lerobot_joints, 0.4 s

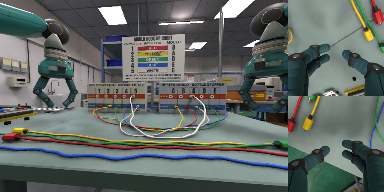R joints 104 91 -63 111 97 -94 10, 490 -338 81, 6 -8 -99, 81 58 1, 23, tips 0 -21 145, 12 19 146, -12 19 147. L joints 108 90 -66 108 96 -93 5, 506 335 82, 8 8 -99, -77 64 -1, 23, tips 0 21 145, 12 -19 147, -12 -20 147. Torso joints 353. Base. Camera 182 6 122, 100 6 -5, 6 -100 0
{"right_j1.pos": 104.3, "right_j2.pos": 91.5, "right_j3.pos": -62.8, "right_j4.pos": 111.1, "right_j5.pos": 96.5, "right_j6.pos": -94.3, "right_j7.pos": 10.1, "right_grip.pos": 18, "right_thumb_x.pos": 0.0, "right_thumb_y.pos": -20.9, "right_thumb_z.pos": 145.4, "right_index_x.pos": 11.5, "right_index_y.pos": 19.4, "right_index_z.pos": 146.4, "right_middle_x.pos": -11.5, "right_middle_y.pos": 19.3, "right_middle_z.pos": 146.8, "left_j1.pos": 107.6, "left_j2.pos": 89.7, "left_j3.pos": -66.4, "left_j4.pos": 108.2, "left_j5.pos": 95.9, "left_j6.pos": -93.4, "left_j7.pos": 5.3, "left_grip.pos": 18, "left_thumb_x.pos": 0.0, "left_thumb_y.pos": 20.7, "left_thumb_z.pos": 145.2, "left_index_x.pos": 11.5, "left_index_y.pos": -19.4, "left_index_z.pos": 146.6, "left_middle_x.pos": -11.5, "left_middle_y.pos": -19.6, "left_middle_z.pos": 146.7, "t1.pos": 352.7, "forward.pos": 0.0, "left.pos": 0.0, "turn_left.pos": 0.0}

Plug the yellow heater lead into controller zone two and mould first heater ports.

{"right_j1.pos": 102.7, "right_j2.pos": 95.3, "right_j3.pos": -62.5, "right_j4.pos": 117.3, "right_j5.pos": 98.1, "right_j6.pos": -93.4, "right_j7.pos": 29.1, "right_grip.pos": 19, "right_thumb_x.pos": 0.0, "right_thumb_y.pos": -20.6, "right_thumb_z.pos": 145.4, "right_index_x.pos": 11.5, "right_index_y.pos": 19.1, "right_index_z.pos": 146.4, "right_middle_x.pos": -11.5, "right_middle_y.pos": 18.5, "right_middle_z.pos": 146.7, "left_j1.pos": 105.6, "left_j2.pos": 94.7, "left_j3.pos": -66.1, "left_j4.pos": 113.7, "left_j5.pos": 97.9, "left_j6.pos": -93.2, "left_j7.pos": 22.1, "left_grip.pos": 19, "left_thumb_x.pos": 0.0, "left_thumb_y.pos": 20.9, "left_thumb_z.pos": 145.2, "left_index_x.pos": 11.5, "left_index_y.pos": -19.6, "left_index_z.pos": 146.5, "left_middle_x.pos": -11.5, "left_middle_y.pos": -19.8, "left_middle_z.pos": 146.7, "t1.pos": 352.1, "forward.pos": 0.2, "left.pos": 0.0, "turn_left.pos": 0.0}
